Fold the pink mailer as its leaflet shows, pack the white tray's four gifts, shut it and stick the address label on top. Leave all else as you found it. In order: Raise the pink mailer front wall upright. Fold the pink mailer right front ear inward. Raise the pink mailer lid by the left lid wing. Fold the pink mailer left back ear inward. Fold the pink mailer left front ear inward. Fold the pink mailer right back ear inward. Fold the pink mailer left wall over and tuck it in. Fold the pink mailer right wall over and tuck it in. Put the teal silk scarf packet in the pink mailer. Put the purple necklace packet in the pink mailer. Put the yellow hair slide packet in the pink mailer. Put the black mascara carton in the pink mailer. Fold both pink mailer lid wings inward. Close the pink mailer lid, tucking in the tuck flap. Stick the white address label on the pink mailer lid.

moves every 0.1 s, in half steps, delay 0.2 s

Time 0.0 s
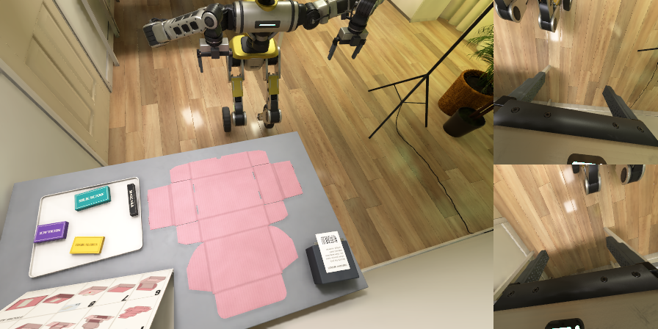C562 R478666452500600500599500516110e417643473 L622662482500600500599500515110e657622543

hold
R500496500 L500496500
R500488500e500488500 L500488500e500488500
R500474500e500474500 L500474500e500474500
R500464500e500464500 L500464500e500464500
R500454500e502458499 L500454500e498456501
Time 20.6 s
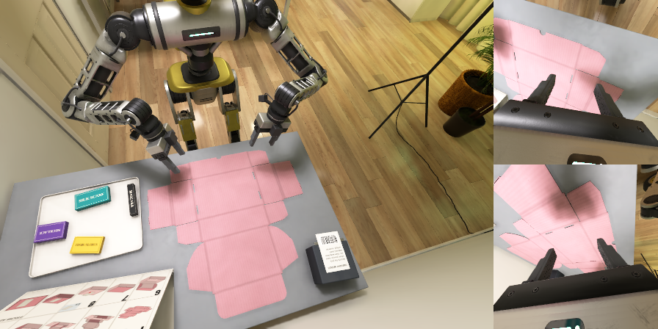C562 R457676346542588478495526596078e370653380 L523674358474595484592530527070e575649423

R541548583494470497500 L469532410499502510480
R531550574496482498500 L468528408498502508500
R525548567 L465528407498502508480
R520546562 L465526407499502510500
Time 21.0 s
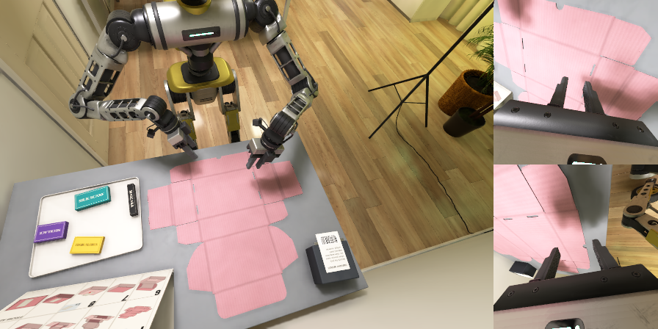C562 R465687364548586484476531592062e371658388 L516681337467593484590536525030e564650409

R517540557 L466526409499502510491
R510524533 L468538424497500506500
R504508511 L469552446498500504500
L474562471
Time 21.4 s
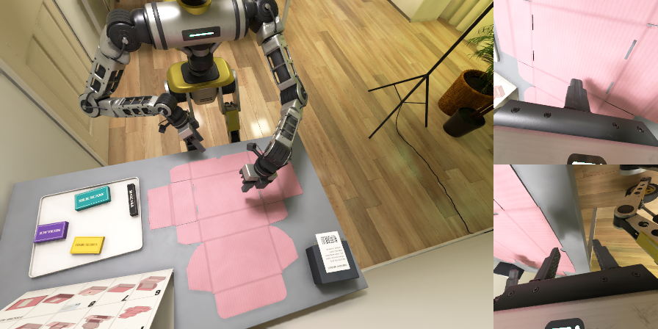C562 R469695375548586484476531592062e373663395 L509688318460591484587542524000e551647396

L480564489498500501500
L489552497
R499500498 L497532499
L500518500
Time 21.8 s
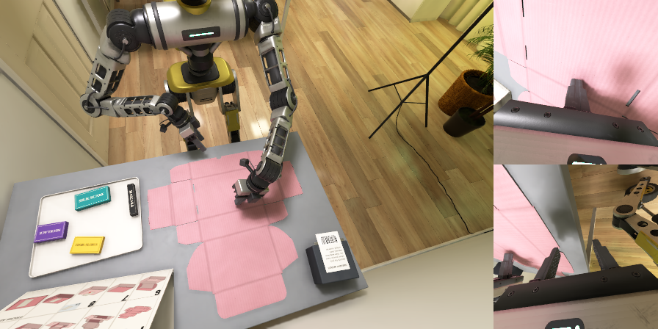C562 R469695375548586484476531592062e373663395 L504700314459590484587543523000e543648393

L500516504
L495516524
L489516548
L484516565
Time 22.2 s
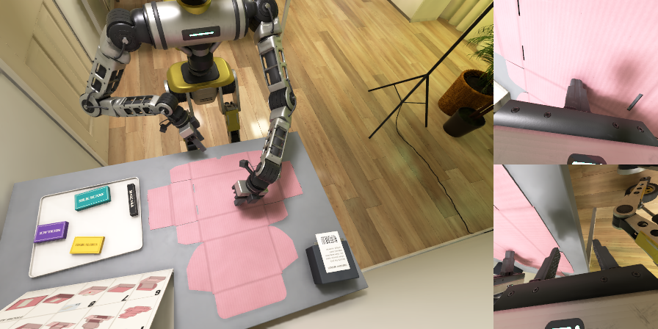C562 R469695375548586484476531592062e373663395 L504700315459590483587544523000e544650395

L482516566
L482516566e528526544
L482516568
L484516569
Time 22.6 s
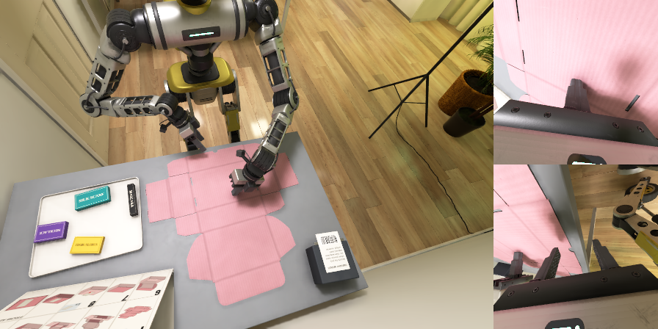C562 R469695375548586484476531592062e373663395 L501700327460590482587544523000e550656404

L485518562
L490516543
L495518524
L498516513
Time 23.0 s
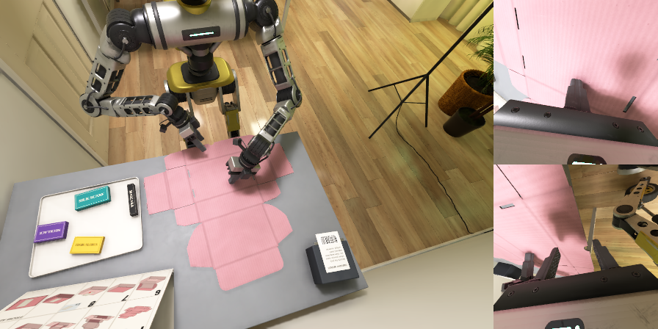C562 R469695375548586484476531592062e373663395 L498700338460590482587544523000e554659411

hold
hold
R490522494500492500500
R481542488500488500500 L499518510
R485534478500490500500
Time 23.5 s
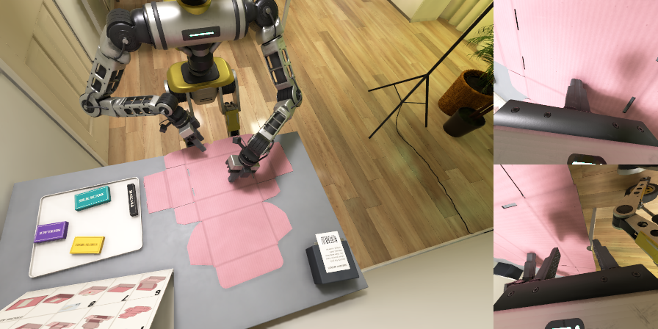C562 R469696375549586484475531592062e371662395 L498700338459590482587544523000e554660411

R495512475500494500490
R499478482498496501500
R502448483495500499486
R508440477
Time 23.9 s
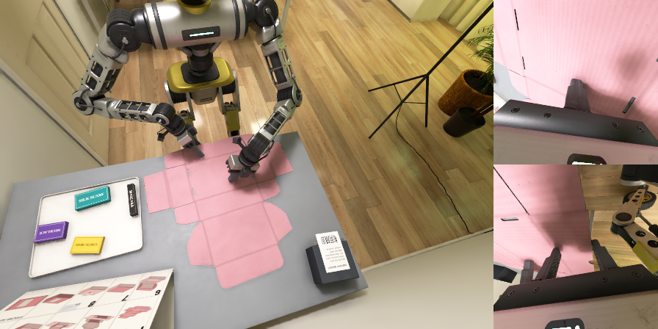C562 R466701372549587488468530590053e369659393 L498700338459589482587544523000e554660411

R515442466496502498491
R520454454504502500500
R521470444515502505500e546510452
R520484442523502508500e553508448
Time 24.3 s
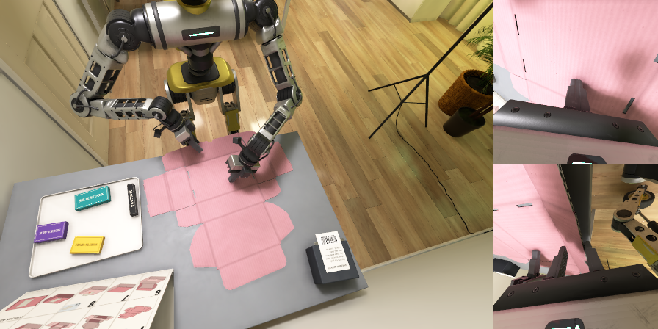C562 R467689367549586488468531589032e372658385 L498700338459590482587544523000e554660411

R518496448528502509500
R517506449532500512500
R517512449532500512494
R514518453527502510500
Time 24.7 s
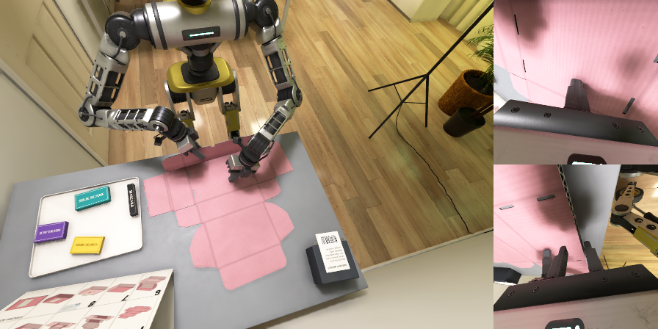C562 R471687356543590505467511594032e384659374 L498700338459590482587544523000e554660411

R510522464521502509500 L497516511
R504516479512500505500 L497500511
L499486505504500500500
L505484469497494499500
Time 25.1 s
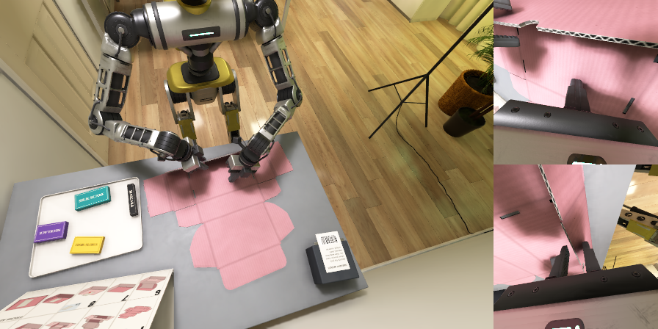C562 R474690348537590523467490594026e392658369 L498700338459590482587544523000e554660411

L515486429489486497500
L519494413486484496500
L518500418488484495500
L512512449492490498500
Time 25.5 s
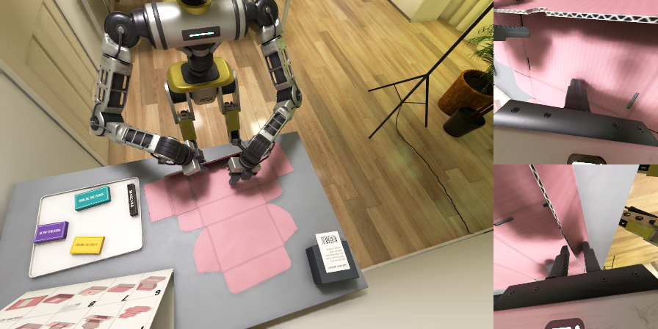C562 R474690348537590523466490594026e392658369 L500698329462589476586544527000e551657406

L504522484
L502526499
R500500500 L501526502
hold
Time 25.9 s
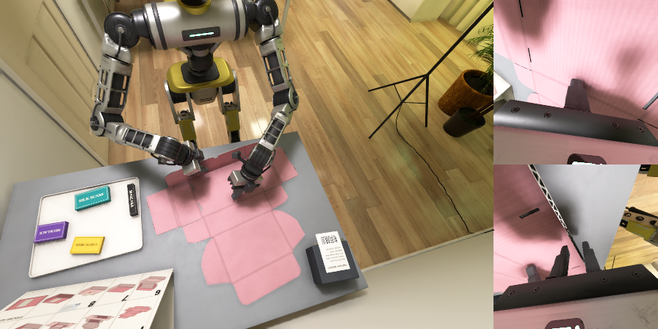C562 R474691348537590523466490594026e392658369 L502700320464588470585544529000e549657403

L501524502
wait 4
R500502496
hold
R501502495
hold
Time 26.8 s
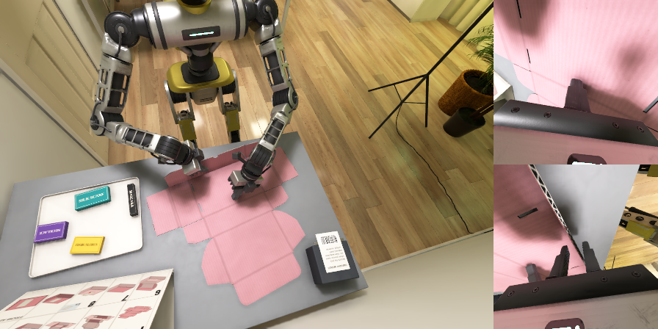C562 R474691348537590523466490594026e392658369 L502700320464588469584545529000e549657404

R501502497501500502500
R501500497498500501504
R500496496488494495500 L499522503
R500490496476488491504 L499520503
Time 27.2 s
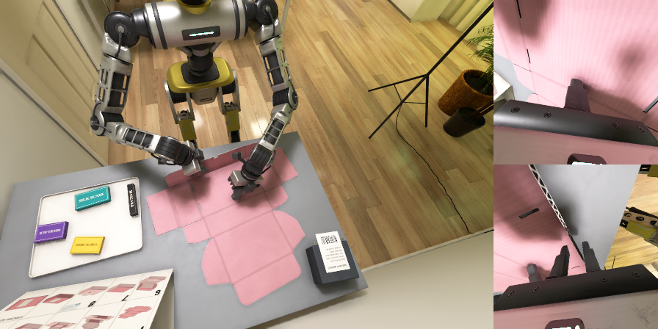C562 R474691348536590523467490594028e392658368 L502700320464588469584545529000e549657404

R498486497472486488500 L499516503
R497488495475488489500 L499508503
R500494496484494493500 L499494503
L503480498502498499500
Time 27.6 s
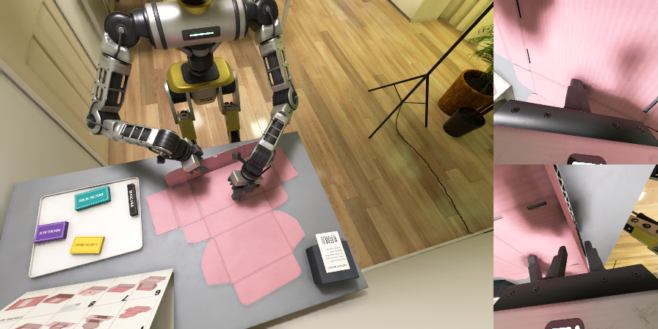C562 R474688347541590510459509591034e387658371 L502700320464588469585545529000e549657404

R500500500 L527480466500490500500
L547490438500482500500
L539508448500486500500
L521522472499492498500
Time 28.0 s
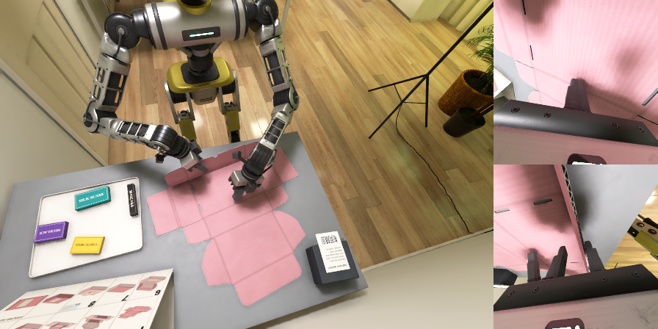C562 R474688346543590507458514590034e386657371 L506697315466589468583544534000e548653400

L510528490
L503526498
L503524501
hold
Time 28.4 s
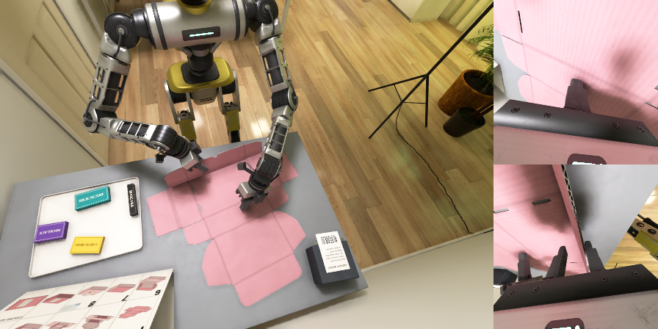C562 R473688347543590507458514590034e386657371 L510700309468588466581544538000e546652398

hold
R510496478504498502496
R521494456507498505500
R523500448513500506500
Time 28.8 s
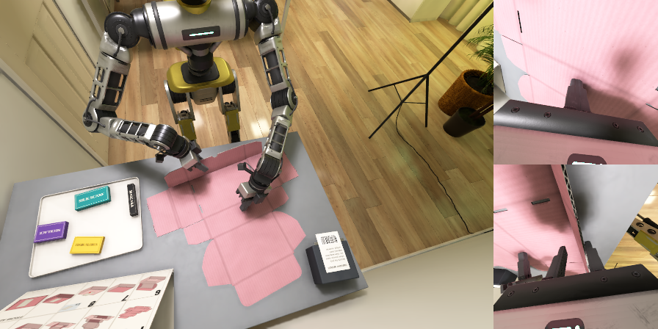C562 R474687345543590508457512589034e388657370 L510700309468588465581544538000e546652398

R523512452521500509506
R522522455524502509500
R522530458522502510515
R517526462513500506506
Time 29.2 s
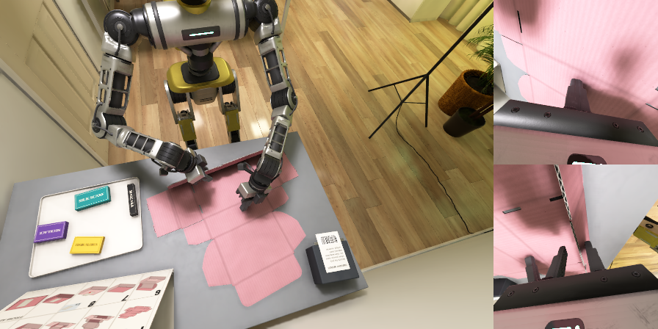C562 R479689335536591522457496590031e400655362 L510700309468588465581544538000e546652398

R513520470502500503493
R513514470
R514520469495502499506
R517526465493502495500 L497522506504500500500
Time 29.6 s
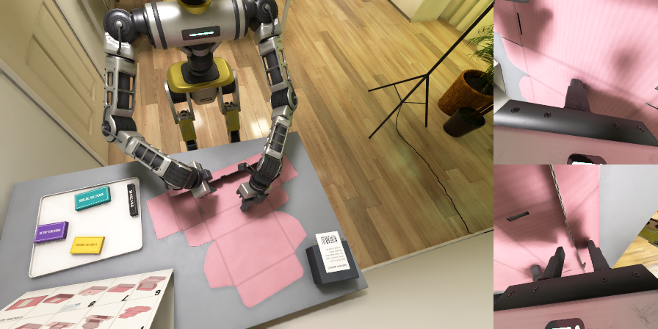C562 R482692329532590528456488589045e408652358 L511700309469588464581544538000e546652398

R516530468490502494500
R511530475
R508526486492502498492
R500506507
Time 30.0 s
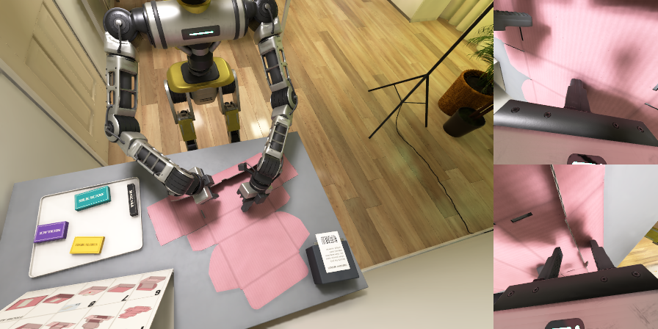C562 R483693325534590527456490589053e411651357 L511700309470588464581544538000e546652398

R491482524489504497491
R484464539484502493500
R480454546480502489500
R479452544482500489500
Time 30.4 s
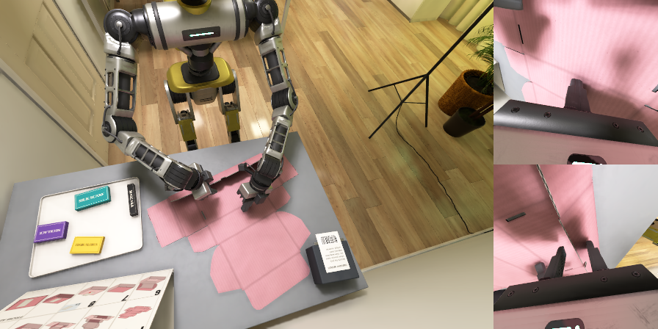C562 R481689330535591522456495590040e404653359 L511700309469588464581544539000e546652398

R481454539486500492500
R488470523
hold
R500500500
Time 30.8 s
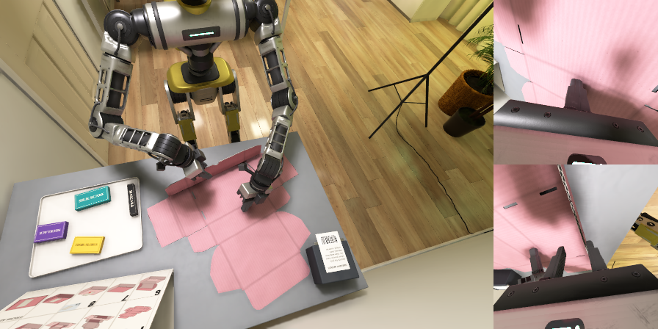C562 R477680338540591512457507590040e395654363 L511700309469588464581544539000e546652398

hold
hold
hold
hold
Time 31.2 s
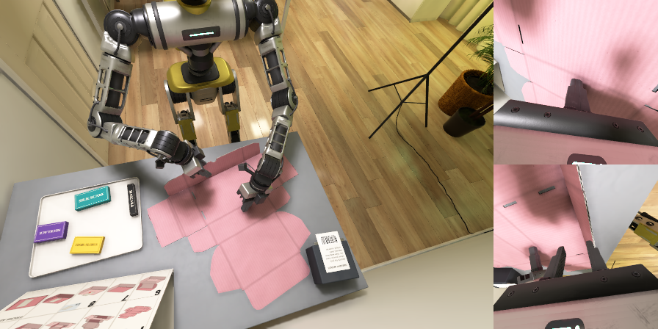C562 R477679338540591513457507590040e395653363 L511700309469588465581544539000e546652398

R499490498 L492498507
R499480498 L494480501503500501500
L496478465501494502500
R500496500 L499488434500488500500
L496506437500488500500
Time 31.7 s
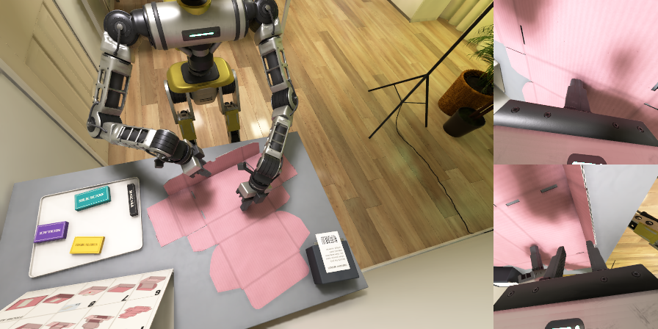C562 R477677338540591513457507590040e395653362 L511698308469589465581544540000e545650395

R501500502500500500505 L497514458500492500500
R495500512499498498500 L500514479
R489500520 L499510494
R486500524500498500500 L500506500
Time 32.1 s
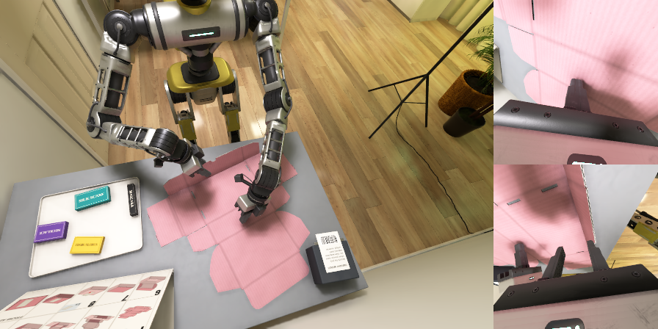C562 R477676338540591513457507590045e394653362 L510699296471589464578544545000e535643387

R487500526500496500500 L501506502
R486502524500496500500 L501508502
R486500524500496500504 L501510502
R486500524 L501512502
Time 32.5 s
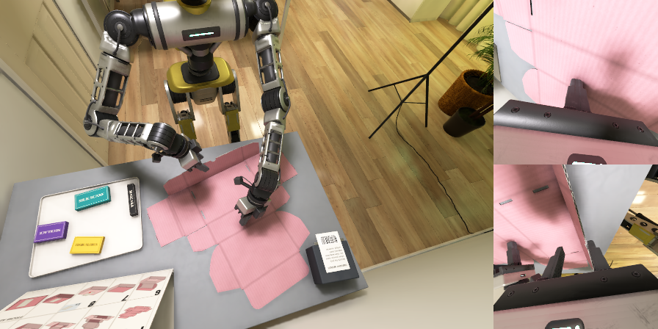C562 R474676344541590513455507589045e390653364 L510700296472589463578544545000e535643387

R484500525501496502503 L501512502
R486500524 L501514502
R486500524500498500500 L501516502
R486500524502496499500e486506515 L501518502
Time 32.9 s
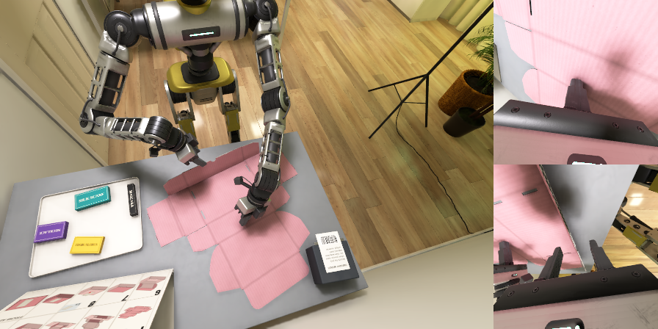C562 R471676349540591514452507588052e386653367 L510700296471588463578544545000e535643387

R486500524502496499504 L501520502
R487502521500496500500
R488504519 L500522504
R493508511 L494522522
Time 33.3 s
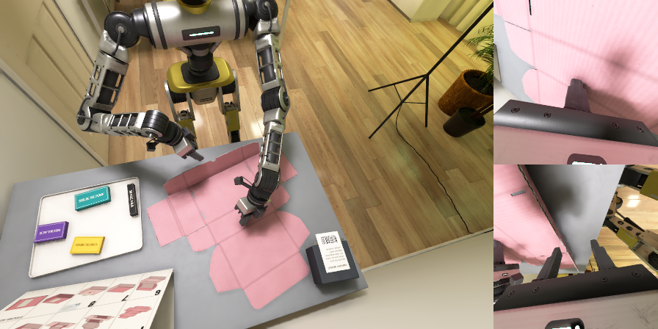C562 R467676355540590515450508586056e382654370 L510700296471588463578544545000e535643387

R498510501 L487522542e532540535
R502510499 L484524556
R500510500 L483524558
R499512498 L481524559
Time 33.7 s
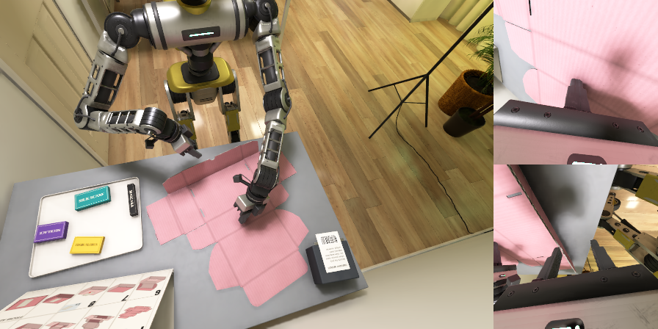C562 R466677357540591515450508586056e381654371 L508700300472588461578545544000e541649393

R501514497500500500497 L483526554
R502520496500500500507 L490526538
R504528495500500500497
R503532494 L498524513
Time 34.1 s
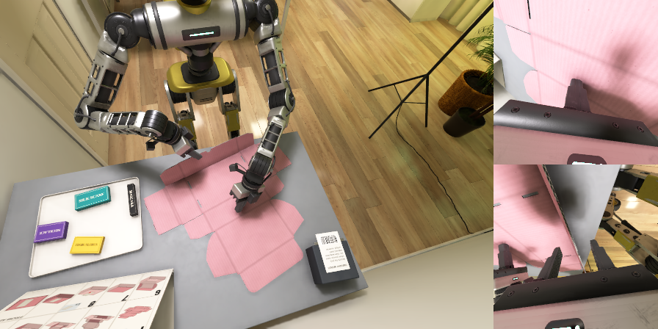C562 R466680357540590515450508586053e381655372 L505700309472588461577545544000e545654399

R504530495
R502520496
hold
hold
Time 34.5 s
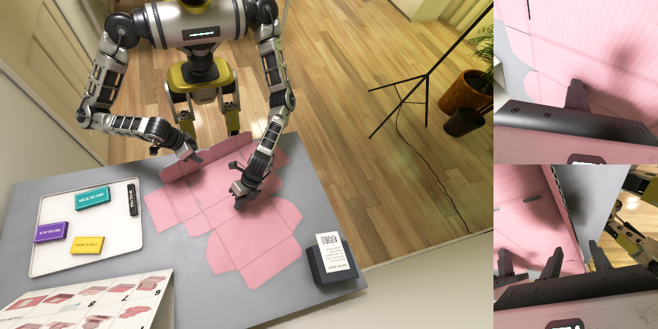C562 R467687356540591516449507586050e381656374 L505700310471588461577545545000e545655400

hold
hold
R500500500
hold
R500500500
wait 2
R506500474500496500491
R514500448500494500484
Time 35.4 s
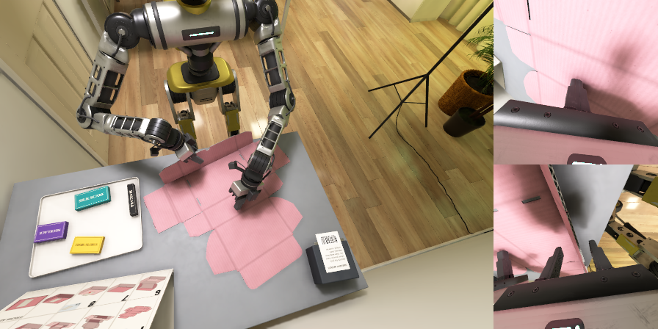C562 R467687356540591515450508586050e381656374 L505700310471588461577545545000e545655400

R523502443504496502500
R527508447507500505500
R528518452514500508500
R525524456518500511508
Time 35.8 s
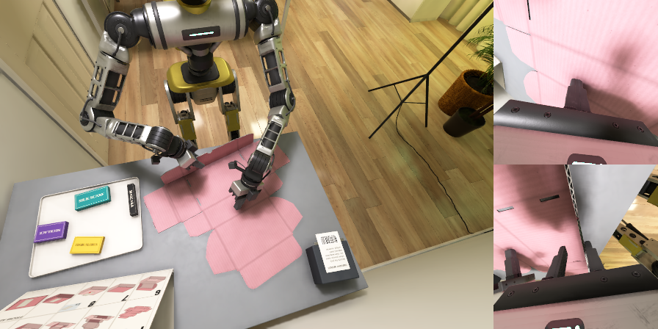C562 R471687347538591519447505585034e389656367 L505700310471588461577545545000e545655400

R524526461511500507500
R522526466501500502504
R520524470495502499500
R518528471491502496500 L499524510
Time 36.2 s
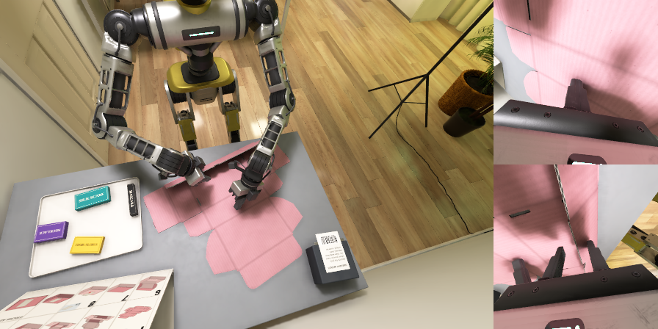C562 R476692338532590528446493584048e400655362 L505700310471588461577545545000e545655400

R520534467489502493500
R522540466486504492500
R519542473487504494500
hold
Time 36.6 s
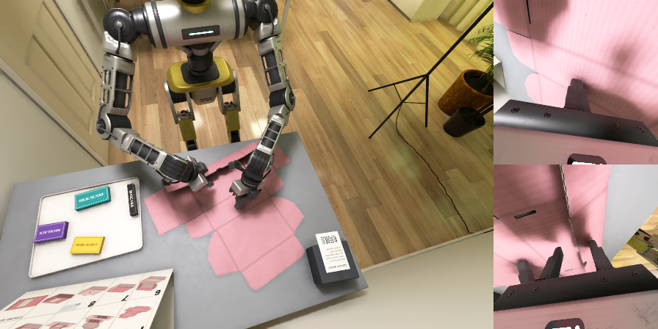C562 R478692335533590528446494584050e403654361 L505700311472588461578545544000e545655400

R510538485490504494514
hold
R507538492491502496487
hold
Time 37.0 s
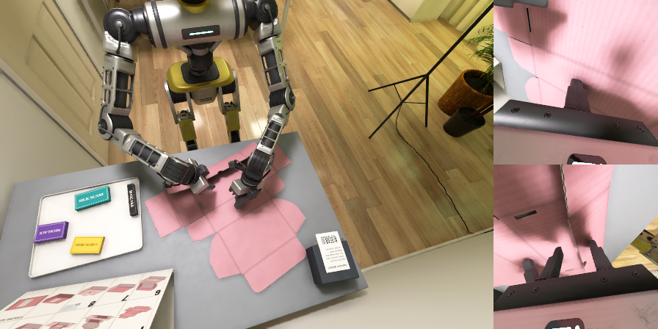C562 R479694333534590527446495584067e403654361 L505700311472588461578545545000e545655400

hold
hold
hold
hold
